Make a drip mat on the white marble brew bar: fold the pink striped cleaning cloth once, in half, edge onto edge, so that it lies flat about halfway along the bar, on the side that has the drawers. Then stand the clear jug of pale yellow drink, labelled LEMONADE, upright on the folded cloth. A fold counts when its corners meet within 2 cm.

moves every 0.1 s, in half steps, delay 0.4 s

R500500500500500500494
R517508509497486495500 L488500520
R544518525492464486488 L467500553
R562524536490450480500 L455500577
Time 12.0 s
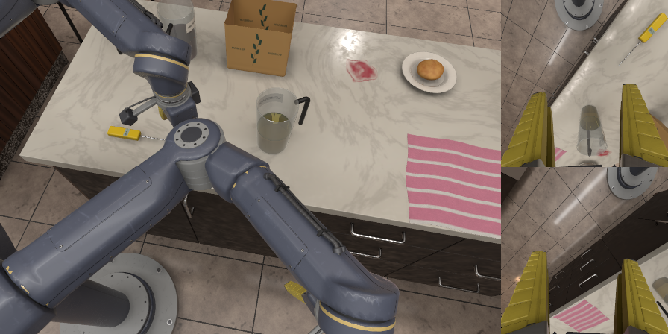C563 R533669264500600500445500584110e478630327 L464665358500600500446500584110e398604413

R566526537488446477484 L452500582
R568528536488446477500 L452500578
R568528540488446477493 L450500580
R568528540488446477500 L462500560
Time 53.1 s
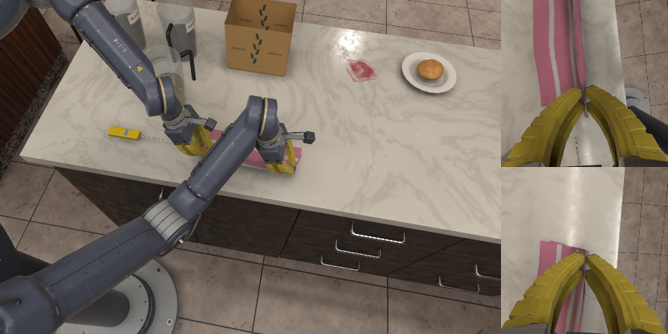C563 R528717364537593492479500402001e451700316 L468717377537593492479500402003e387616425

R497516483 L497516483
L499506494
hold
R500500498
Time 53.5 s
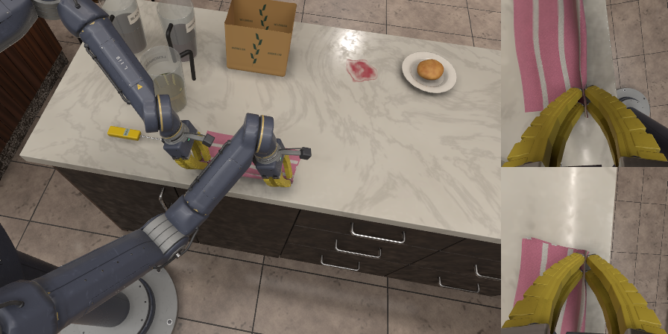C563 R527723357537593492479500402001e449707310 L467723370537593492479500402003e390621423

hold
R500500500
R500500500500500500510 L500500500500500500507
hold
R500500500
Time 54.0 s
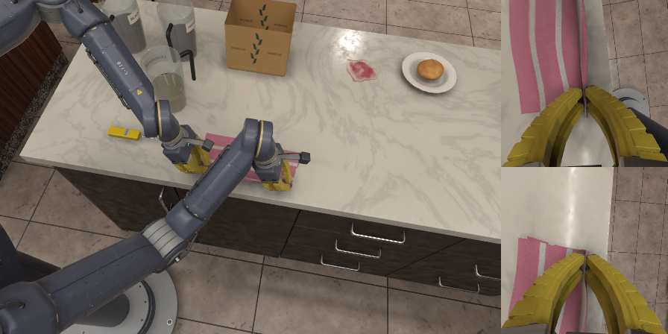C563 R526725355537593492479500402001e448709307 L467725368537593492479500402003e392623422

hold
hold
hold
R500500500500500500506 L500500500500500500507
hold
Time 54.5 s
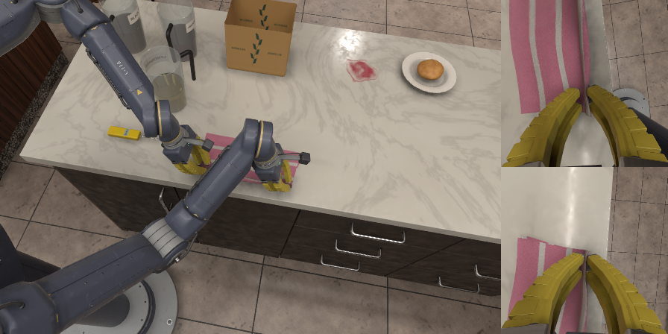C563 R526725355537593492479500402008e448709307 L467725368537593492479500402012e392623422

R500500500500500500507 L500500500500500500507
hold
R500500500500500500507 L500500500500500500507
hold
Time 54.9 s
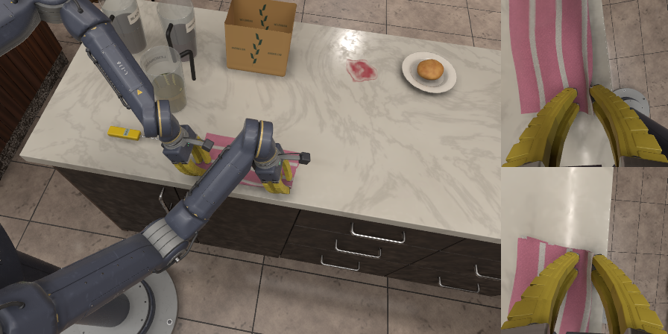C563 R526725355537593492479500402020e448709307 L467725368537593492479500402020e392623422

R500498500 L500498500
R500486500 L500482500
R500472500 L500464500
R500464502 L496454501
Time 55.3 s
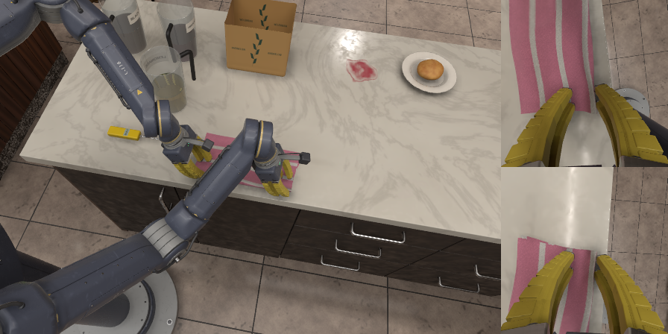C563 R526725355537593492479500402037e448709307 L467725368537593492479500402037e392623422

R500462502 L487452502
R500460500 L481450504
R500456498 L475450505
R500456500 L473450505
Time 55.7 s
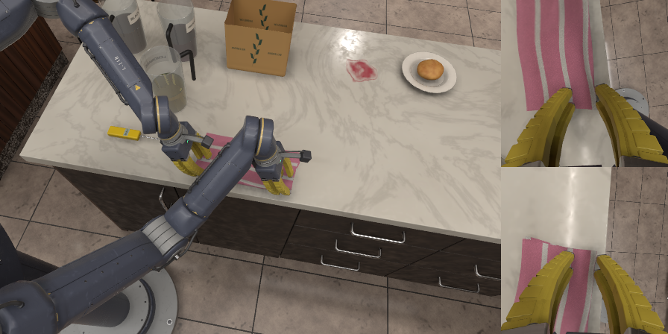C563 R526721355537593492479500402037e448708309 L467720368537593492479500402037e391620422

R500458500 L475450505e477450506
R500472500 L483468503
hold
R500500500
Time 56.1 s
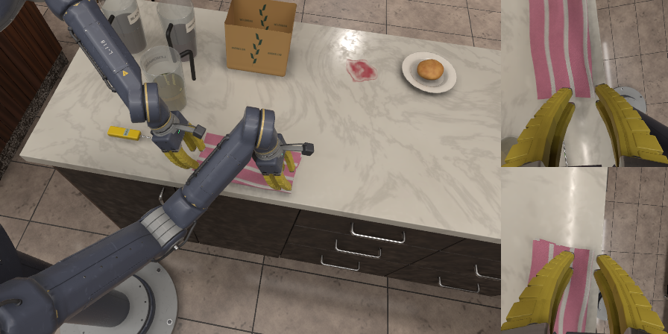C563 R526712355537593493480500402037e448704314 L462709369537593492479500402037e387611424

hold
R498500502500498498504 L496498501
R485502513503488486500 L460482515500494500500
R466502526508474471510 L421462530500488498500
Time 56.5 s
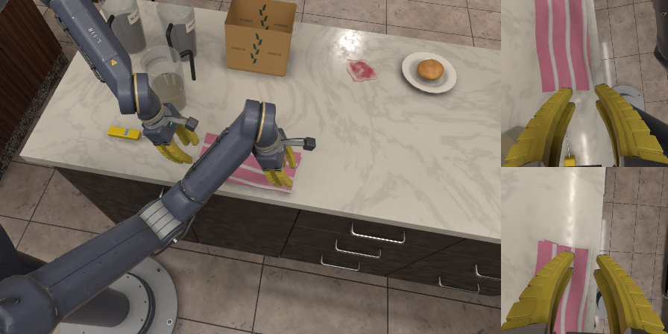C563 R526707355536593492479500402037e447701317 L459703370537593492479500402037e384604425

R453504534509466463500 L397450537499484496500
R452506536510464461504 L395452537498484498500
R452512536510466461500 L397454539500482498500
R450514535508466461503 L398456543500482498500
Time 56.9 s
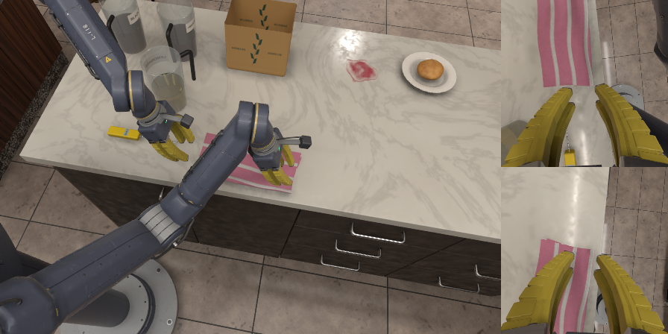C563 R524707357543590496485502401042e447703315 L454701372537593493482500402037e381603426

R452520536506468458500 L399464548500484498500
R452524538504470456500 L402470552500486498500
R452528536504470456500 L403478559500486498500e354522527
R457532532504472458500 L404484565500486498500e340552526
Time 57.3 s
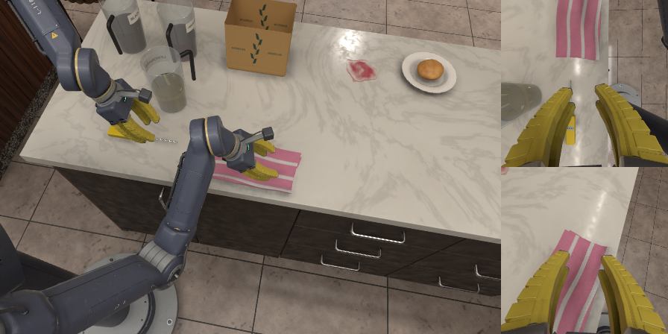C563 R514709365566574515512509401056e446717296 L432691380541591498494500400037e359595435

R469542523504480470500 L405488569500484498500e334564515
R482546511501488486503 L407488570500484498500e336556497
R493540505 L409490572500486498500e334562482
R500530502 L408492574500486498500e337566467
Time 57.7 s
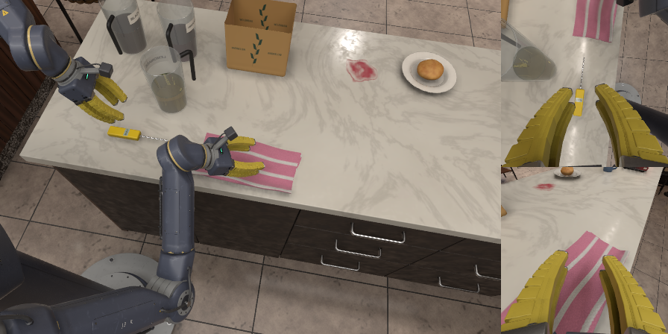C563 R504714372581549532535503406057e453721277 L411685392543590502505500400037e331594442

R500516500 L407492572501486496500e344564454
L410490564503486496500
R500504500500500500497 L441494540502490498500
L479498514
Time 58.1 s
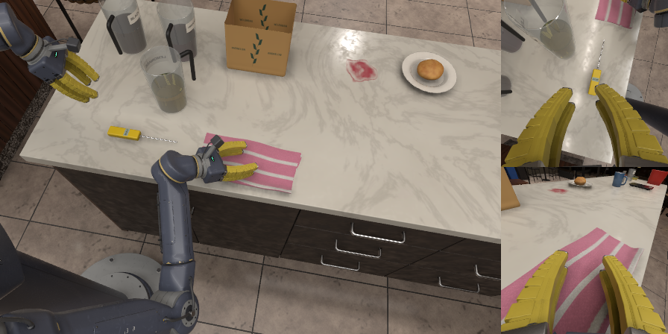C563 R500722375583541538542500409057e456722269 L392682407544589507516500401037e295608442

hold
R500504500500500500508
hold
hold
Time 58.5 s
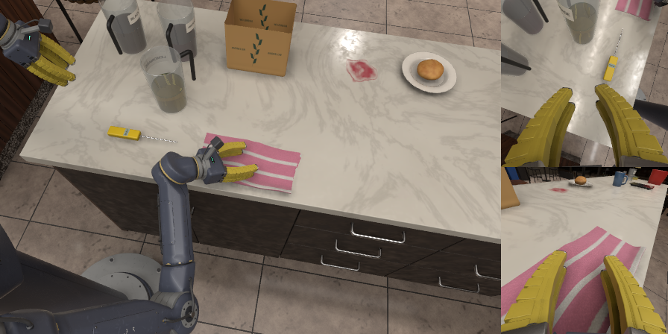C563 R500723375583540539542500409061e457722269 L377681418546588511524500403037e266620432

hold
R500504500
hold
hold
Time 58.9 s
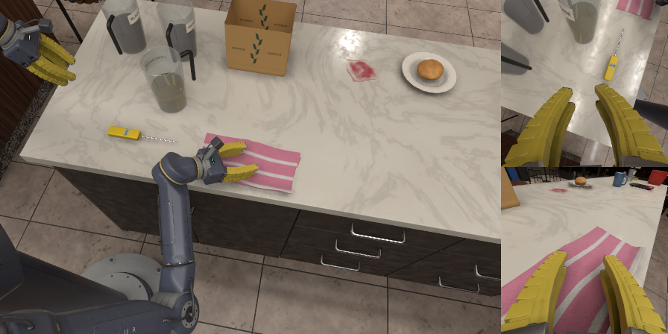C563 R500723375583540539542500409059e456722269 L377681418546588511524500403037e266620432

R513504498
R527506495
R544506492
R555506490
R561506487
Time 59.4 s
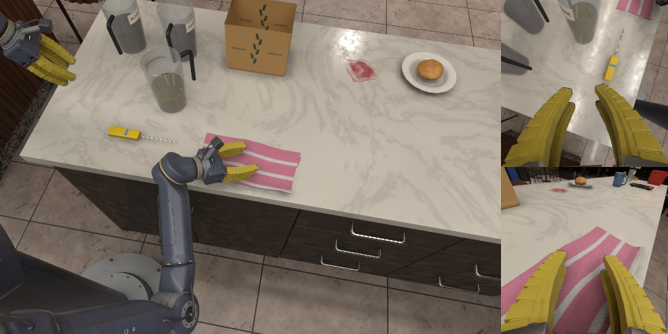C563 R500723375583540539542500409060e456722269 L377681418546588511524500403037e266620432

R563506488
R563506488
R561506487
R538506491
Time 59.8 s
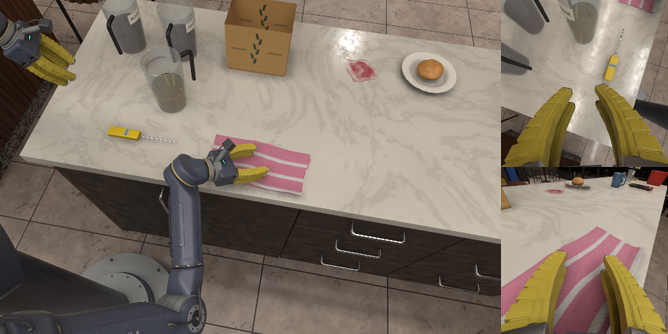C563 R510723373583540539542500409060e461719267 L377681418546588511524500403037e266620432

hold
R502506498
hold
R504506499
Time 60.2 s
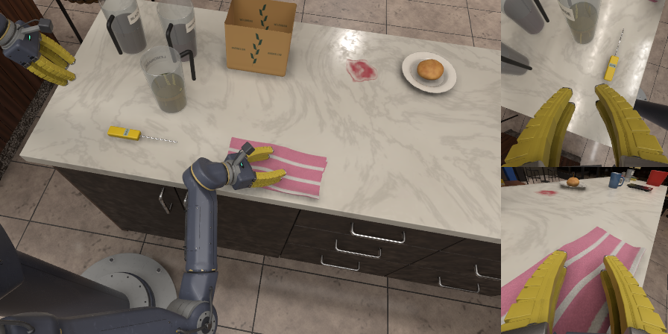C563 R522723371583540539542500409060e468715263 L377681418546588511524500403037e266620432

R517506497
R532506494
R553506490
R570506487
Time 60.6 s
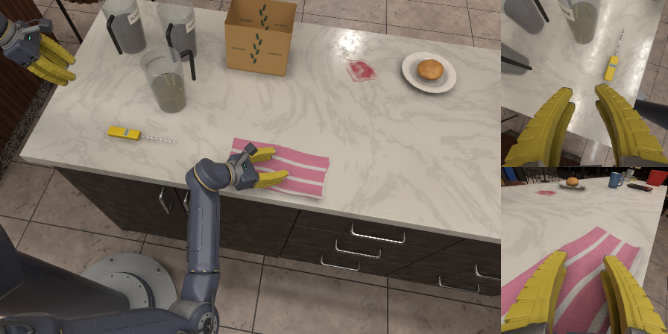C563 R522723371583540539542500409060e469714263 L377681418546588511524500403037e266620432

R578506485
R578506485
R578506485
R580506485
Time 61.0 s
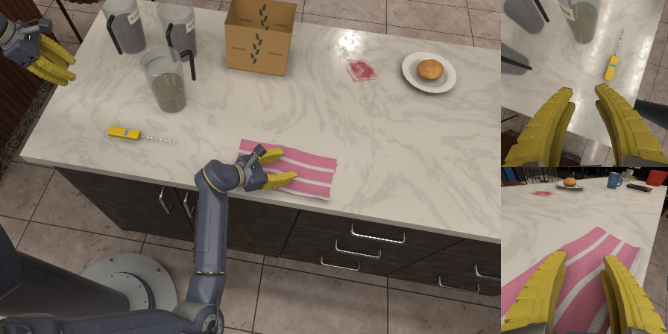C563 R530723369583540539542500409060e472712262 L377681418546588511524500403037e266620432

R580506485
R578506485
R581506483
R578506485
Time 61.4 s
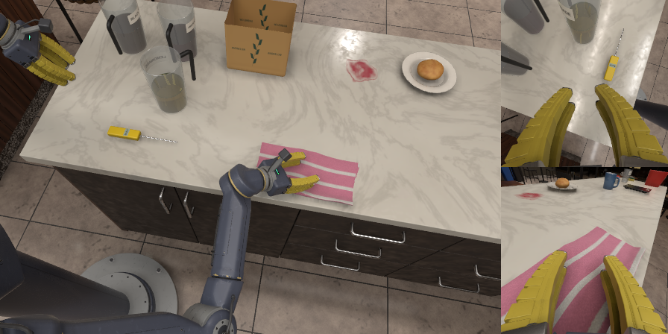C563 R546723366583540539542500409060e479706259 L377681418546588511524500403037e266620432

R578506485
R578506485
R581506483
R578506485
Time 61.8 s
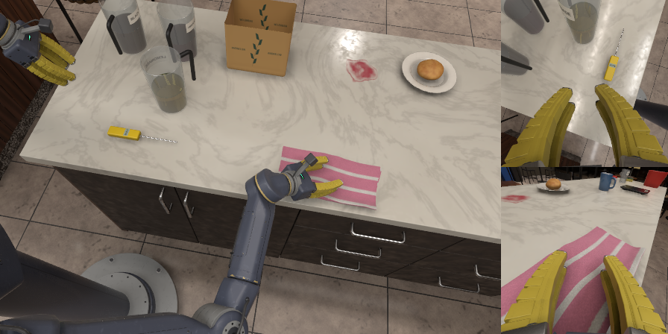C563 R563723363583540539542500409060e486699258 L377681418546588511524500403037e266620432

R578506485
R578506485
R576506486
R572506487500500502500
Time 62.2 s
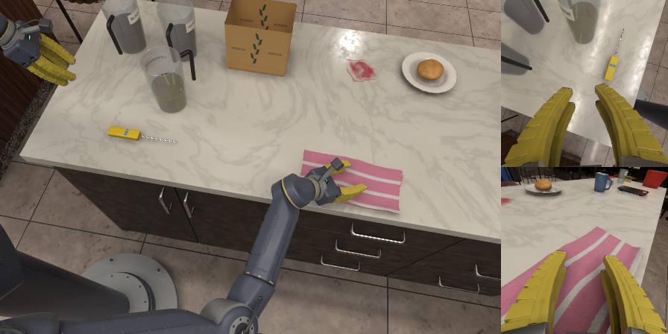C563 R579723360583540539542500409060e491692260 L377681418546588511524500403037e266620432

R563506488
R557506489500498502500
R553506490500496502500
R551508489
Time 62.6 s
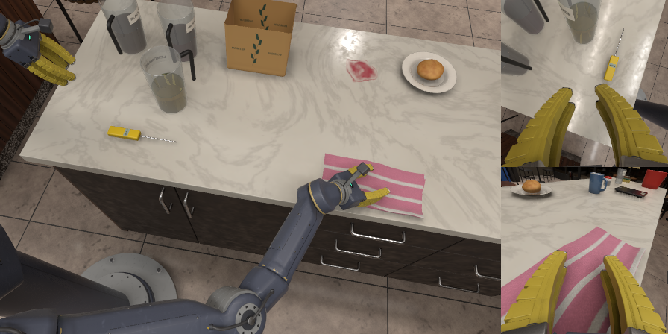C563 R595723357583540539542500409060e494685265 L377681418546588511524500403037e266620432

R542508492
R532506494500500500500
R517506495
hold
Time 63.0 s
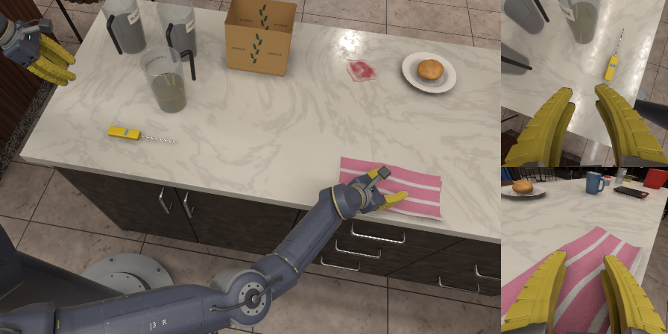C563 R607723355582541540544500410060e497678274 L377681418546588511524500403037e266620432

R500506498
hold
R500502498
R494482497
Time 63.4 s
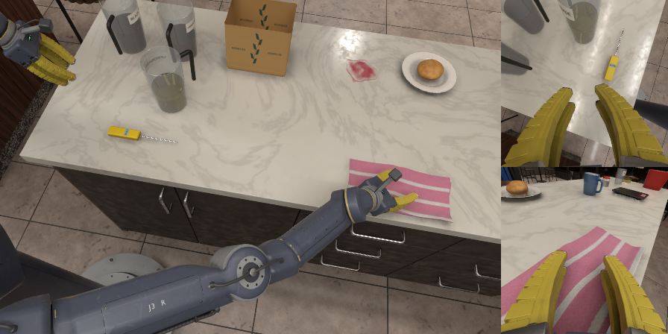C563 R612723354582540541544500410060e496672284 L377681418546588511524500403037e267620432

R489458496500500500503
R467452502500494500500 L500500500
R440464513500488500506
R415482520502482500500
R401490526502478500503
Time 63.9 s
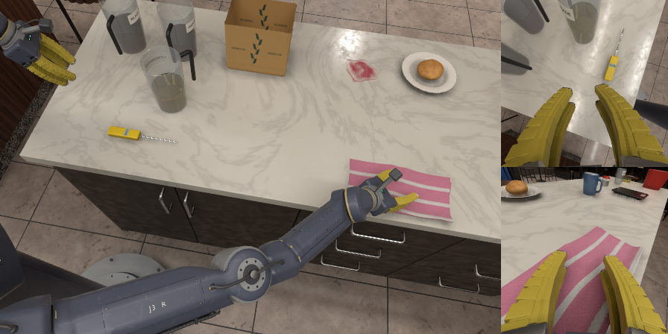C563 R612722354582541540544500410060e497672281 L377681418546588511524500403037e266620432

R395496529502476500500
R392498532502474500503
R394498531502474502500
R394498532502474502503
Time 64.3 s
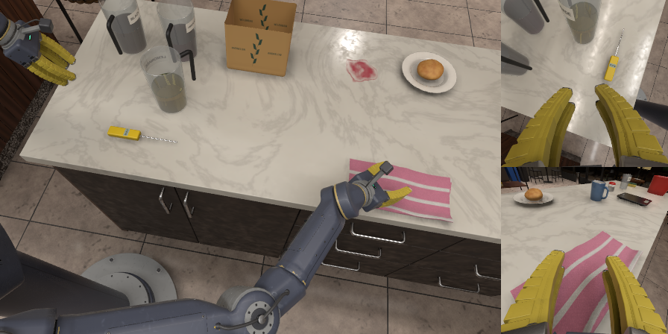C563 R600714356579541546550500414067e500675262 L377681418546588511524500403037e266620432

R394500531502476500500
R392498530502476500500
R394498531502476502500
R394498532502474502506e495510485
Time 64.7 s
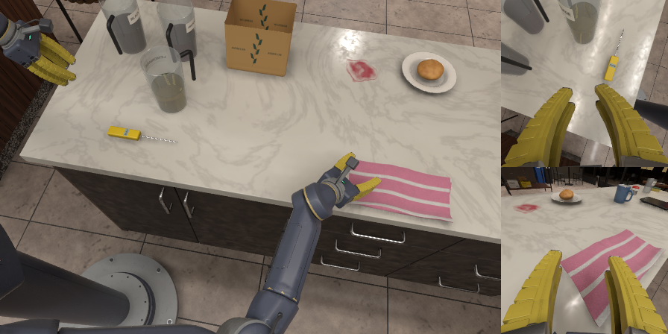C563 R578713362570540559565501424075e500678249 L377681418546588511524500403037e266620432

R392498532502474500500e494512489
R395498529502476500503
R395498529502476500500
R394498531502476500500
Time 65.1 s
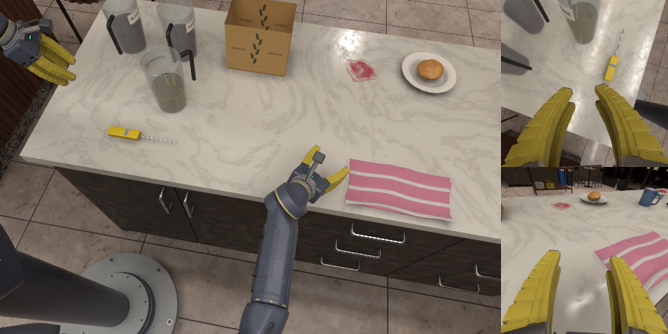C563 R555713368558540571576502436079e499680243 L377681418546588511524500403037e266620432

R392498530504476501500
R393496528504476499506
R393496528506476499500
R394496531506476499500
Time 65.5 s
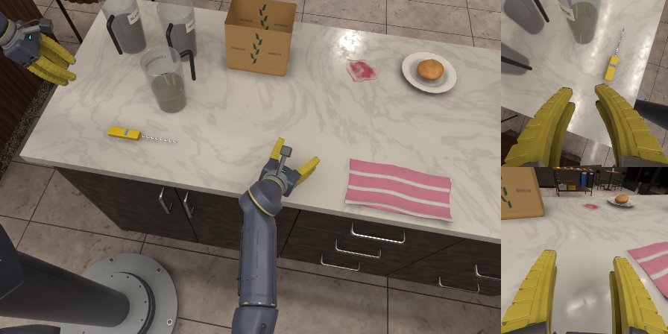C563 R533712375545539580587503450089e497682242 L377681418546588511524500403037e266620432

R392496530507476497500e486524518
R395496529507476497505e486524520
R393498528506476499500e485522524
R395496529504478499503
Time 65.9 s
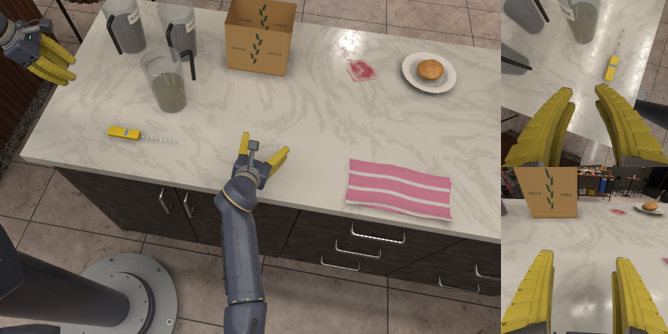C563 R510711381531536588594503465096e496685243 L377681418546588511524500403037e266620432

R395496527504478499500
R393496528506476499500
R393498528506476499500
R395496527507478497505
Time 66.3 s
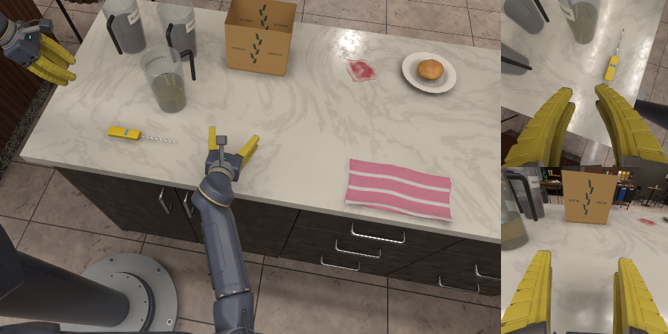C563 R487711387516532593598503482101e493690247 L377681418546588511524500403037e266620432

R397498527507478497500
R401502528504476499500
R423516532504482499500
R451534533502490498500e469528535
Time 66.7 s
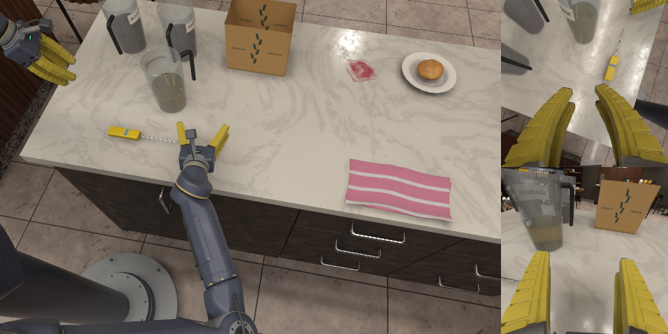C563 R465710394501528596600502499104e490693255 L377681418546588511524500403037e266620432

R475534524
R494516511
hold
hold
